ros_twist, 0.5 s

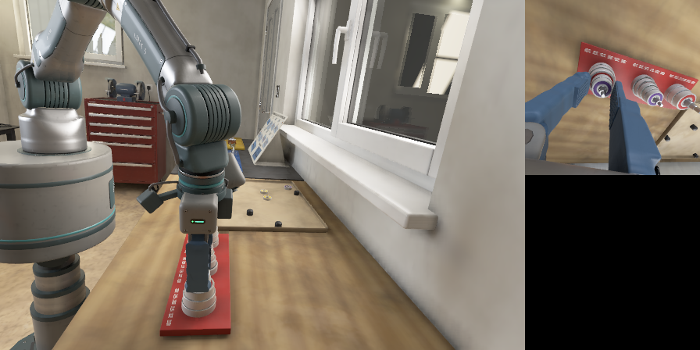R 258 -603 880, 6 13 -99, 39 91 14, 36. Base. Camera 115 -991 1156, 51 81 -27, 86 -51 9

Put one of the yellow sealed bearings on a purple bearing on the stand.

twist: {linear: {x: 0.045, y: 0.045, z: 0.086}, angular: {x: 0.00, y: 0.00, z: 0.00}}
gripper: {position: 0.036}
cmd_vel: {linear: {x: 0.000, y: 0.000}, angular: {z: 0.000}}
